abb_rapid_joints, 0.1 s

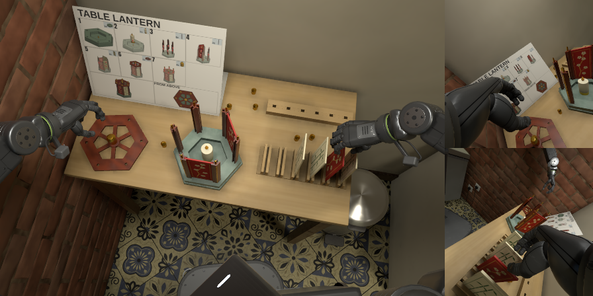R joints 85 76 -111 101 124 -47 -76, 424 -306 215, 0 1 -100, 17 99 1, 24, tips 13 21 105, 18 58 105, 3 57 106, -10 58 103, -23 59 92. L joints 86 72 -108 98 113 -24 -18, 531 298 260, 3 -27 -96, -88 45 -15, 30, tips 12 -18 105, 20 -60 105, 6 -61 105, -8 -34 55, -18 -33 50. Torso joints 879. Base. Camera 151 25 1063, 34 -3 -94, -9 -100 0
T_ROB_R: MoveAbsJ [84.6,75.5,-110.8,101.5,123.6,-47.3,-76.1], vmax, fine, tool0;
T_ROB_R: g_MoveTo 24.4;
T_ROB_R: Set_thumb [12.8,20.5,104.9];
T_ROB_R: Set_index [17.7,57.6,105.4];
T_ROB_R: Set_middle [3.5,57.4,105.7];
T_ROB_R: Set_ring [-10.2,57.7,102.6];
T_ROB_R: Set_little [-23.3,59.3,91.9];
T_ROB_L: MoveAbsJ [85.9,72.2,-107.8,97.5,113.1,-24.4,-17.7], vmax, fine, tool0;
T_ROB_L: g_MoveTo 29.7;
T_ROB_L: Set_thumb [12.3,-18.2,104.6];
T_ROB_L: Set_index [20.2,-60.3,105.0];
T_ROB_L: Set_middle [5.6,-60.5,105.3];
T_ROB_L: Set_ring [-8.0,-33.5,55.3];
T_ROB_L: Set_little [-18.2,-33.0,49.8];
Set_torso [879.0];
Set_base [0.0,0.0,0.0];

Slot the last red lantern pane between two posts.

T_ROB_R: MoveAbsJ [84.0,75.7,-110.8,100.9,123.9,-47.4,-76.9], vmax, fine, tool0;
T_ROB_R: g_MoveTo 24.5;
T_ROB_R: Set_thumb [12.8,20.4,104.9];
T_ROB_R: Set_index [17.7,58.1,105.4];
T_ROB_R: Set_middle [3.5,57.6,105.7];
T_ROB_R: Set_ring [-10.1,57.7,102.6];
T_ROB_R: Set_little [-23.1,59.2,91.8];
T_ROB_L: MoveAbsJ [85.9,72.2,-107.9,97.6,113.0,-24.4,-17.6], vmax, fine, tool0;
T_ROB_L: g_MoveTo 29.2;
T_ROB_L: Set_thumb [12.4,-18.7,104.6];
T_ROB_L: Set_ring [-8.0,-33.4,55.3];
T_ROB_L: Set_little [-18.1,-33.0,49.8];
